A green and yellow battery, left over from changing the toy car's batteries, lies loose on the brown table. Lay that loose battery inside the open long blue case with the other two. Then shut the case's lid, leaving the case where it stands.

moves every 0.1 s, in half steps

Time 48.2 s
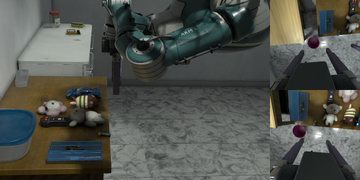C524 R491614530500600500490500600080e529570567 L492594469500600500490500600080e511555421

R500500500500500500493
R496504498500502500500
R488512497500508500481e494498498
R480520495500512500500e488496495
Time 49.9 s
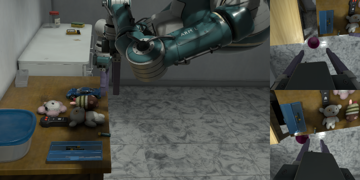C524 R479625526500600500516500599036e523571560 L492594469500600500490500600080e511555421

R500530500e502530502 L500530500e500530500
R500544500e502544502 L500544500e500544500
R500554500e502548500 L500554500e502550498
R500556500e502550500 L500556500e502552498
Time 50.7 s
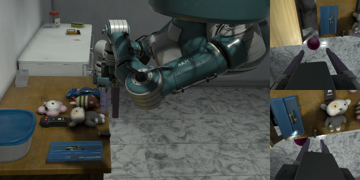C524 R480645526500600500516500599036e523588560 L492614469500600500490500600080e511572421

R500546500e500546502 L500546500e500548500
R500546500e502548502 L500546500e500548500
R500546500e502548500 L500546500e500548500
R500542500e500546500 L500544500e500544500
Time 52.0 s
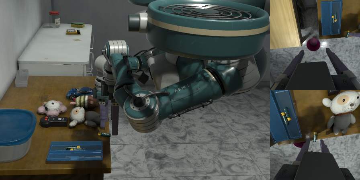C524 R480658526500600500516500599036e523604561 L492627469500600500490500600080e510588421

R502536500
R502548500500498502500
R502548500
R502542500
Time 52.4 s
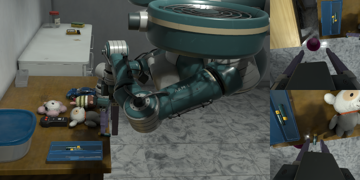C524 R480666527500600500515500599036e525606560 L492627469500600500490500600080e510588421

R502534500
R502524500
R502516500
hold
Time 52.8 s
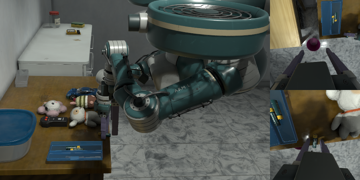C524 R480671527500600500515500599036e526607559 L492627469500600500490500600080e510588421

hold
hold
R500500500500500500473
hold
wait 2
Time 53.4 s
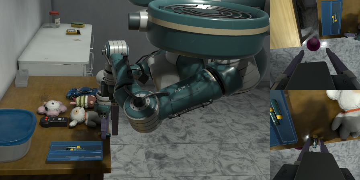C524 R480671526499600500515500599027e526607559 L492627469500600500490500600080e511588421

hold
hold
hold
hold
R500490500
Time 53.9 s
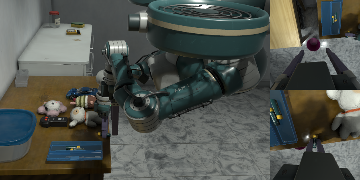C524 R480671526500600500515500599013e526607559 L492627469500600500490500600080e511588421

R500470500
R495450490500496500500
R488438471500492500500
R479444449500484498500
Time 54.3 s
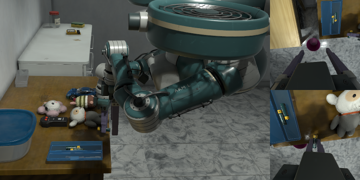C524 R480664525499600500513500599013e523606559 L492627469500600500490500600080e511588421

R472466428500478498500
R468488420500476498500
R470500426500478500500
R475506441498482502500
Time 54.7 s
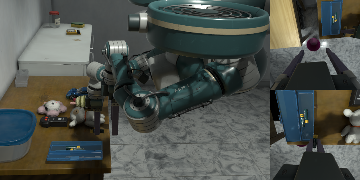C524 R474659510501600500498500600013e514604547 L492627469500600500490500600080e510588421

R481512453498486502500
R488516467498490502500
R495516482
R498512494
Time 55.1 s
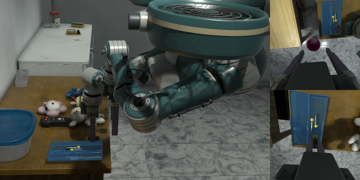C524 R471661503500600499490501600013e512604541 L492627469500600500490500600080e510588421

R500506500500500500500
R500502500
hold
hold
R502516500
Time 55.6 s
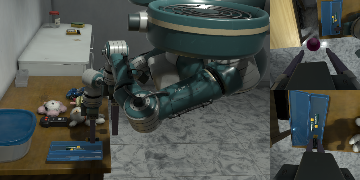C524 R471662503500600499490501600013e512604541 L492627469500600500490500600080e511588421

R502532500
R504540500
R502532500
R500522500
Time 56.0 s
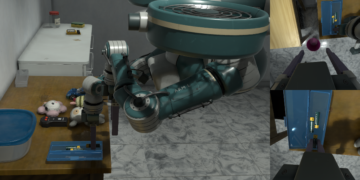C524 R472669503500600500490500600013e514606539 L492627469500600500490500600080e511588421

R500516500500500500515
R500508500500500500507
hold
hold
